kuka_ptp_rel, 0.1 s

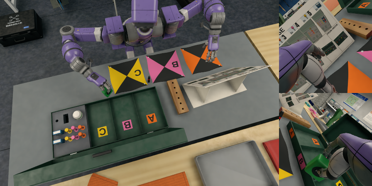R joints 125 109 -78 126 125 -45 -42, 426 -327 132, 35 17 -92, 63 69 37, 26, tips 15 25 124, 23 66 125, 6 65 125, -10 43 56. L joints 122 118 -58 134 105 -71 10, 338 378 151, 0 0 -100, -98 17 0, 96, tips 15 12 123, 21 -106 124, 4 -106 125, -13 -107 122. Torso joints 256. Base. Camera 861 -191 1022, -37 7 -93, 23 97 -2

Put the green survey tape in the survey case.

R: PTP_REL {A1 -0.54, A2 0.26, A3 0.52, A4 -0.09, A5 -1.34, A6 0.70, A7 1.77}
R: GRIP(10.9)
